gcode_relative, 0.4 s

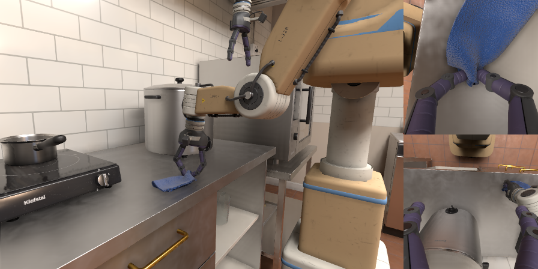R 347 0 1296, 0 0 -100, 0 100 0, 126, tips 0 -74 146, 0 74 147. L 417 194 919, 10 4 -99, 91 39 11, 10, tips 0 16 144, 0 -11 144. Camera -11 733 1159, 57 -81 -16, -82 -58 1

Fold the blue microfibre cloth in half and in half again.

T2 G91 G1 X0.5 Y0.3 Z5.6 A0.0 B0.0 C0.0 S30.3
T2 M100 (thumb) 0.0 10.0 0.9
T2 M100 (index) 0.0 -12.6 1.5
